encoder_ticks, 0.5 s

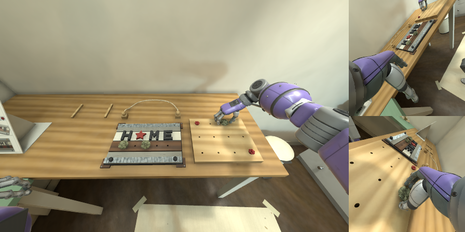R joints 93 36 -76 38 117 -79 -98, 575 -274 17, 0 0 -100, -2 100 0, 54, tips 15 12 124, 24 81 125, 6 81 125, -10 40 66. L joints -32 33 72 122 96 -83 -52, 191 458 108, 0 0 -100, -86 50 0, 93, tips 15 8 124, 21 -98 127, 4 -102 125, -12 -103 122. Torso joints 441. Base. Head 0 47. Camera 162 0 501, 68 0 -73, 0 -100 0
3103,2460,1179,2479,3375,1150,929,54,15,12,124,24,81,125,6,81,125,-10,40,66,1689,2426,2863,3434,3141,1107,1460,93,15,8,124,21,-98,127,4,-102,125,-12,-103,122,441,0,0,2048,2048,2580

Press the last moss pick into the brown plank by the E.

3103,2460,1179,2481,3374,1150,930,39,15,20,125,24,73,125,6,73,126,-10,40,65,1689,2426,2863,3434,3141,1107,1460,94,15,9,124,21,-101,126,4,-103,125,-13,-103,122,441,0,0,2048,2048,2581
